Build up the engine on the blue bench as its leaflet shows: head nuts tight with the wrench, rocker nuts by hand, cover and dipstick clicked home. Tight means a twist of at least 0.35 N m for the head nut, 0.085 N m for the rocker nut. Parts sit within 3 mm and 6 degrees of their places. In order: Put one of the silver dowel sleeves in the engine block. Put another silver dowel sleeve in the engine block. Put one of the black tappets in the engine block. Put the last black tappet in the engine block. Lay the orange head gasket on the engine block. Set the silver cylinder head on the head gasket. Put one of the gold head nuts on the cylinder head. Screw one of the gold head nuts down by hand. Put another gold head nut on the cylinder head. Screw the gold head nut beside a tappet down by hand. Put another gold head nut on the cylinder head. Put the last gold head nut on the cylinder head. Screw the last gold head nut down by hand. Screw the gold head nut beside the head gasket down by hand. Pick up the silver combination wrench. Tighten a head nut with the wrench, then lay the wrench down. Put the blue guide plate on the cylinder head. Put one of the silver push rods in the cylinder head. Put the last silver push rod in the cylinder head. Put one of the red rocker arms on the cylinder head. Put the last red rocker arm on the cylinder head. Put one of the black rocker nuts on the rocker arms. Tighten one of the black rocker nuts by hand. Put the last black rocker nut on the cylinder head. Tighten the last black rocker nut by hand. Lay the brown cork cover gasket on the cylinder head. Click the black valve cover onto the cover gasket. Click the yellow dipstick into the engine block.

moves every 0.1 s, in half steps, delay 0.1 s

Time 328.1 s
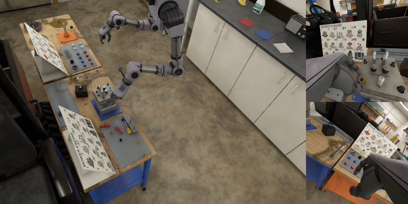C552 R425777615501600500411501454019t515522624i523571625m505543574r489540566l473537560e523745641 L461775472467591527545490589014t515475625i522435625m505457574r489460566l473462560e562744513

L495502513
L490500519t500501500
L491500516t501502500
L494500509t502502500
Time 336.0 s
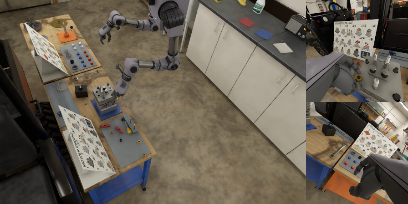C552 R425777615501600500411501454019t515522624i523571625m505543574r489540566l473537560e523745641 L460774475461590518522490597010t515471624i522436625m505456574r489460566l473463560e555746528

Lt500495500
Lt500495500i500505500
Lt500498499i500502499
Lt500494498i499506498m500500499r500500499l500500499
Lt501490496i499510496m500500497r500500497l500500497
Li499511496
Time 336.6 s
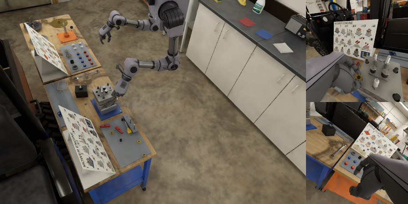C552 R425777615501600500411501454019t515522624i523571625m505543574r489540566l473537560e523745641 L460774475461590518523490597004t515466624i522439625m505456573r489460565l473463559e555746528

L500500498500502500500t501490497m500500497r500500497
L500500498500514500500m500500497r500500497l500500498
L499500496500530500500m500500497l500500498
L499500494500538500500m500500497r500500497l500500498
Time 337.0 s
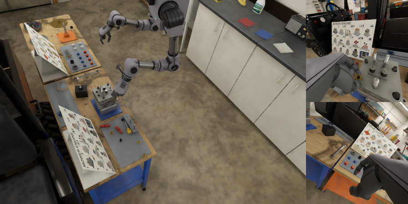C552 R425777615501600500411501454019t515522624i523571625m505543574r489540566l473537560e523745641 L460774475463590521529490595003t514466624i522439625m505456569r489460561l473463556e556746527

L499500496500540500500t502490497m500500497r500499497l500500498
L499500496500540500500
L499500496500540500500m500500497r500499498l500499498
L499500496500540500500
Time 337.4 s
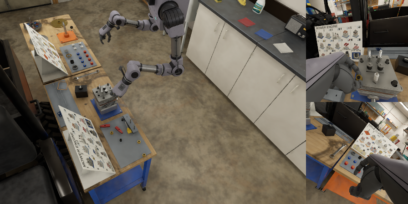C552 R425777615501600500411501454019t515522624i523571625m505543574r489540566l473537560e523745641 L460774475470591530554490584003t515466624i522440625m505456566r488459558l473463554e562744514

L499500494500540500500m500499498r500499498l500499498
L499500494500540500500
L497500497500538500500
L497500497500538500500m500500499r500499500l500499499
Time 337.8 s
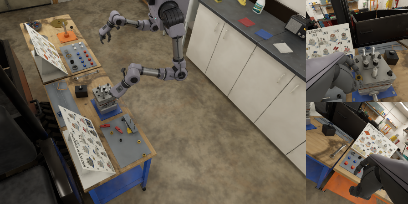C552 R425777615501600500411501454019t515522624i523571625m505543574r489540566l473537560e523745641 L460774474480591537575490565004t515466624i522440625m505455564r488458556l473461551e566741500

L497500497500540500500
L497500497500540500500
L497500497500538500500
L497500497502532500500
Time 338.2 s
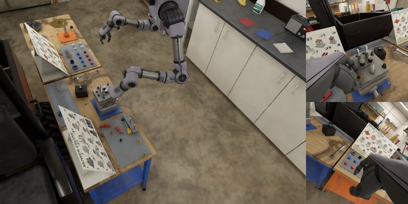C552 R425777615501600500411501454019t515522624i523571625m505543574r489540566l473537560e523745641 L460774474491591541590491542003t515466624i522440625m505455563r488457556l472461551e565737488

L498500498502522500500t501492498i500507498l500499500
L500500498500512500500t500497499i500502499
Lt500501500i500499500l500501500
Ll500501500
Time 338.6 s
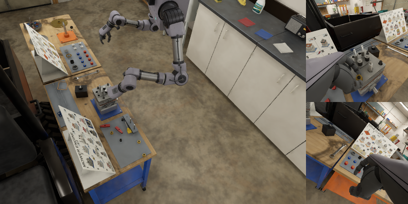C552 R425777615501600500411501454019t515522624i523571625m505543574r489540566l473537560e523745641 L460774474496591542595490529004t515467624i522439625m505455563r488457556l472460551e564734483

Lt500501500i500499500
Lt500501500
L500500500500496500500t500501500i500499500
L500500500500484500500t500501500
L502500502500470500500
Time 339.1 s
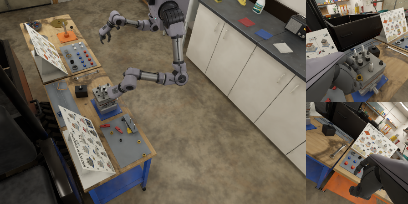C552 R425777615501600500411501454019t515522624i523571625m505543574r489540566l473537560e523745641 L460774474496591542595490531007t515469624i522437625m505455563r488457556l472461551e564734483

L505500503500462500500i500501500
L505500503500462500500m500500501
L503500503500460500500t500502500i500499500m500501505r500502504l500501504
L503500503500460500500m500500506r500502506
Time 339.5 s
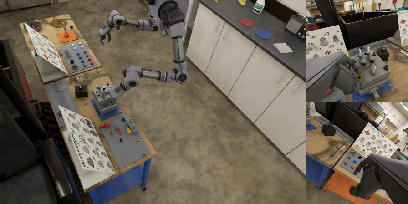C552 R425777615501600500411501454019t515522624i523571625m505543574r489540566l473537560e523745641 L460774474485591540583490554007t515469624i522437625m505456563r488457556l472461551e566737490

L503500503500460500500m500501505l500501505
L503502503500462500500t500501500m500500505r500501504l500501504
L503502503500462500500m500501505r500501504l500501504
L503502503500462500500m500500504l500500503
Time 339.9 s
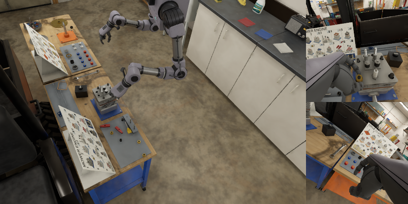C552 R425777615501600500411501454019t515522624i523571625m505543574r489540566l473537560e523745641 L460774474474590534565490576010t515471624i522436625m505457570r489459563l473462557e565742503

L501500504498462498500
L501500504498462498500r500500501
L501500504500460500500
L501502504500462500500m500500501
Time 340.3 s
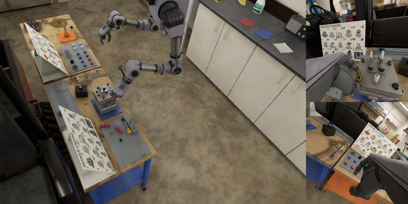C552 R425777615501600500411501454019t515522624i523571625m505543574r489540566l473537560e523745641 L460774475466591525542490590010t515471624i522436625m505457573r489460565l473462559e561745518

L500500502500470500500i500499500
L500500502500478500500
hold
hold
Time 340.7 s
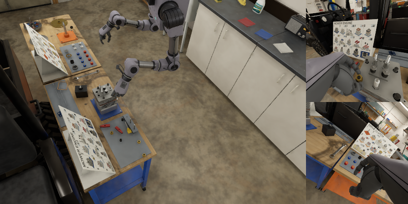C552 R425777615501600500411501454019t515522624i523571625m505543574r489540566l473537560e523745641 L460774475461590518522490597010t515471624i522435625m505457574r489460566l473462559e556746527

hold
Lt500497500i500502500
Lt500496500i500503500
hold
Lt500496500i500503500
Li500504500
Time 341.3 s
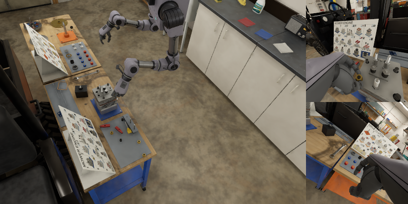C552 R425777615501600500411501454019t515522624i523571625m505543574r489540566l473537560e523745641 L460774475462590518523490597005t515467624i522438625m505457574r489460566l473462559e556746528

Lt500501500i500499500
Lt501497499i500504499m500500499
Lt501492497i499508497m500500497r500500497l500500498
Lt501489497i499510497
Lt501491497m500500497r500500497l500500497
L500500500500508500500t501491498i499510497m500500497r500500497
L500500498500522500500m500500497l500500498
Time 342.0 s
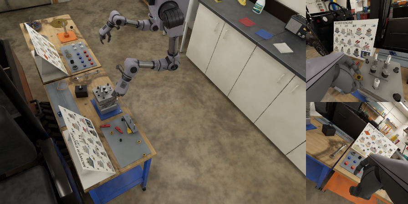C552 R425777615501600500411501454019t515522624i523571625m505543574r489540566l473537560e523745641 L460775475462590518523490597003t515466624i522439625m505457571r489460563l473462557e556746528

L499500496500534500500m500500497r500500497l500500498
L499500496500540500500m500500497r500499497l500500498
L497500497500540500500
L497500497500540500500t501490497m500500497r500499498l500499498
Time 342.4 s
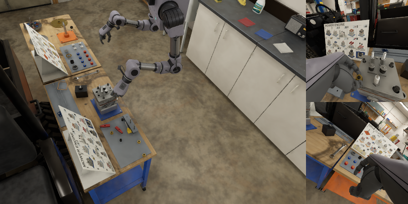C552 R425777615501600500411501454019t515522624i523571625m505543574r489540566l473537560e523745641 L460775475466591525542490590003t515466624i522439625m505456567r489460559l473462554e560745519

L497500497500540500500
L497500497500538500500t502490497m500500497r500499498l500499498
L497500497500538500500
L497500497500540500500
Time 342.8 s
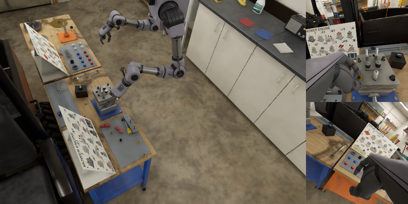C552 R425777615501600500411501454019t515522624i523571625m505543574r489540566l473537560e523745641 L460775474475591534565490575003t514466624i522440625m505456564r488458557l473461552e564742505

L497500497500540500500m500499499r500499499l500499499
L497500497500540502500
L496500499502538502500
L495500497502540500500
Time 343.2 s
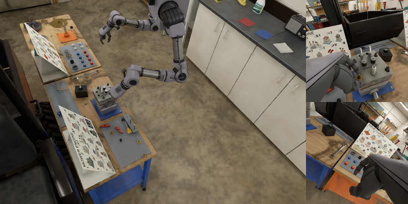C552 R425777615501600500411501454019t515522624i523571625m505543574r489540566l473537560e523745641 L460775474485591539584491554003t515466624i522440625m505456563r488457555l472460551e566738492

L496500499500534500500
L498498498500526500500
L498498498500516500500
L500500498500508500500
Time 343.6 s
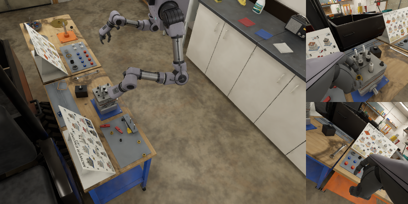C552 R425777615501600500411501454019t515522624i523571625m505543574r489540566l473537560e523745641 L460774474495591542594490533003t515466624i522440625m505455562r488457555l472460551e564735484

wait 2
Lt501492498i499507498
Lt500497499i500502499
Lt500501500i500499500
hold
Lt500501500i500499500
Lt500501500i500499500
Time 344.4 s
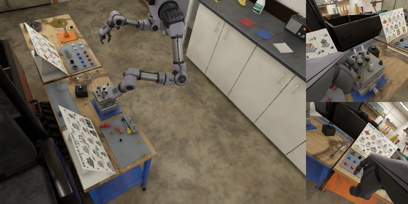C552 R425777615501600500411501454019t515522624i523571625m505543574r489540566l473537560e523745641 L460774474496591542595490529006t515468624i522438625m505455562r488457555l472460551e564734482

Lt500502500i500498500
hold
Lt500503500m500501503r500501503l500501502
Lm500501506r500501505l500501504
L500500500500498500500r500501505l501502505
L500500502500484500500m500500506r500501505l500502505
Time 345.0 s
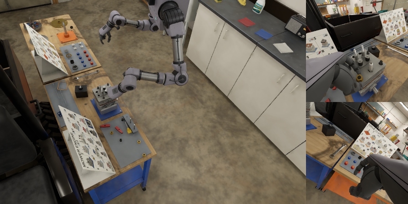C552 R425777615501600500411501454019t515522624i523571625m505543574r489540566l473537560e523745641 L460774474496591542595490529010t515471624i522436625m505457567r488458559l473461554e564734482

L502500502500470500500m500500506r500501505l500501504
L505502503500462500500m500500505r500501505l500500503
L504500501500462500500m500500503r500501503
L503500503500462500500l500500501
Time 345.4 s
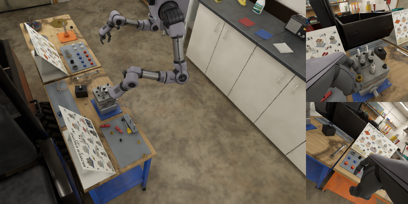C552 R425777615501600500411501454019t515522624i523571625m505543574r489540566l473537560e523745641 L460774474486591540585490552010t515471624i522436625m505457574r489460565l473462559e566737490

L503500503500460500500
L503500503500460500500
L503502503500462500500
L502502502498462500500
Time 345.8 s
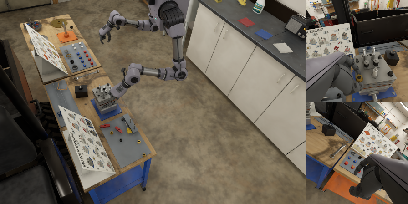C552 R425777615501600500411501454019t515522624i523571625m505543574r489540566l473537560e523745641 L460774474477590536570490571010t515471624i522436625m505457574r489460566l473463559e566741500

L503500503500460500500
L501500504500460498500
L501500504500462498500
L501502504500462500500
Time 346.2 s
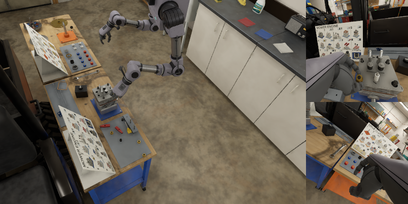C552 R425777615501600500411501454019t515522624i523571625m505543574r489540566l473537560e523745641 L460774474468591528547490587010t515471624i522436625m505457574r489460566l473463559e562744514

L501502504498462500500
L500500502498470500500
L498500502500478500500
L500500500
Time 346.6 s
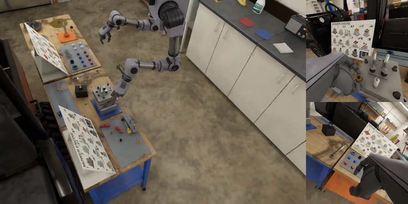C552 R425777615501600500411501454019t515522624i523571625m505543574r489540566l473537560e523745641 L460774475462590519526491596010t515471624i522436625m505457574r489460566l473463559e557746526

L500500502500496498500
L500500500
Lt501499500i500501500
Lt501495500i500504500
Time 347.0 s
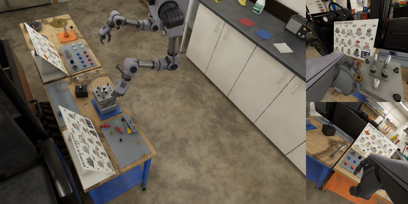C552 R425777615501600500411501454019t515522624i523571625m505543574r489540566l473537560e523745641 L460774475462591518522490597010t515471624i522436625m505457574r489460566l473463559e555746528

Lt500495500
Lt500496500i500505500
Lt500499500i500502500
Lt501496498i500505498m500500499r500500499l500500499
Lt501491497i499509496m500500497r500500497l500500497
Lt501490497i499511496
L500500500500502500500t501490497m500500497r500500497
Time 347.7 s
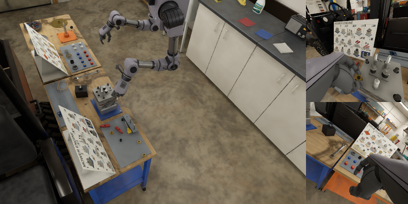C552 R425777615501600500411501454019t515522624i523571625m505543574r489540566l473537560e523745641 L460775475462591518522490597004t515467624i522440625m505457573r489460565l473463558e555746528

L500500498500516500500m500500497r500500497l500500498
L502500498500530500500m500500497l500500498
L501500496500538500500m500500497r500500497l500500498
L499500496500538500500m500500497r500499497l500499498
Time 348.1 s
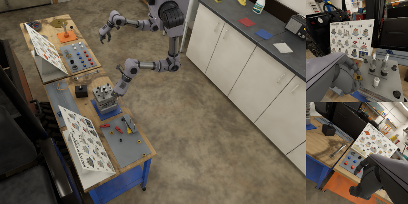C552 R425777615501600500411501454019t515522624i523571625m505543574r489540566l473537560e523745641 L460775475464591522532490594003t515467624i522440625m505457569r489460561l473463555e557746524

L499500496500540500500
L499500496500540500500m500500497r500499498l500499498
L499500496502540500500
L499500496502540500500
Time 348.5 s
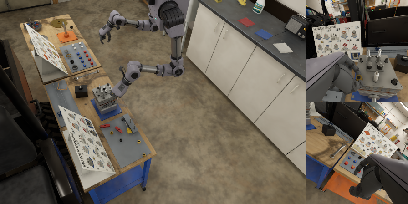C552 R425777615501600500411501454019t515522624i523571625m505543574r489540566l473537560e523745641 L460775474471591530557491582003t515467624i522440625m505457565r488459558l473462553e563744511

L499500496500540500500m500499498r500499499l500499499
L497500497500538500500
L497500497500540500500
L497500497502540500500
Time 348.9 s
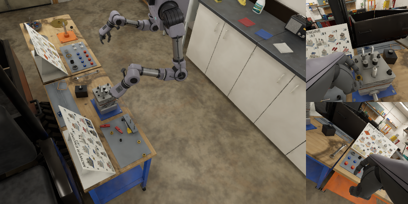C552 R425777615501600500411501454019t515522624i523571625m505543574r489540566l473537560e523745641 L460775474481591537577490563004t515467624i522440625m505456563r488458556l472461552e566740497

L497500497502540500500
L497500497500538500500
L497500497500530502500
L500498498500522502500t501493498i499507497
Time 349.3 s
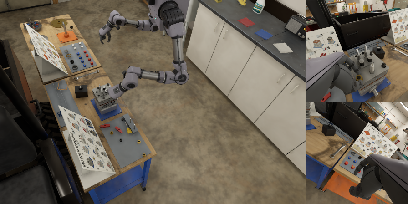C552 R425777615501600500411501454019t515522624i523571625m505543574r489540566l473537560e523745641 L460775474492591541591490539004t515467624i522440625m505456563r488458556l472460551e565736486

L500498498500512500500t500497499i500502499
L500500498t500501500i500499500
hold
Lt500501500i500499500
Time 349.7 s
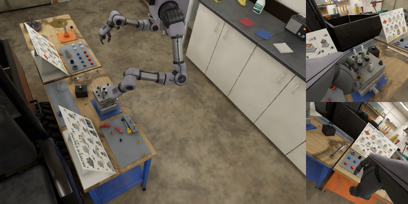C552 R425777615501600500411501454019t515522624i523571625m505543574r489540566l473537560e523745641 L459775474496591542595490529005t515468624i522439625m505456563r488458556l472460551e564734483

Lt500501500
Lt500502500i500499500
Li500499500
L500500500500498500500t500501500i500499500m500500501
L502500500500484500500t500501500i500499500m500501505r500502505l500501504
L502500502500470500500i500499500m500501506r500501505l501502505
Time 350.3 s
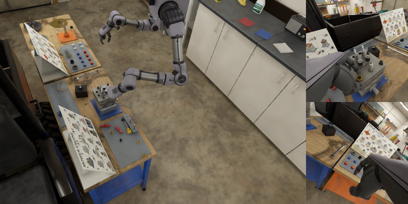C552 R425777615501600500411501454019t515522624i523571625m505543574r489540566l473537560e523745641 L459775474496591542595490530009t515470624i522437625m505456563r488458556l472460551e564734483

L505502503500464500500i500499500m500500506r500501505l501502505
L503500503500460500500i500499500m500500506r500501505l500501504
L504500501500460500500m500500505r500501505l500500503
L505500503500460500500t500501500m500500504
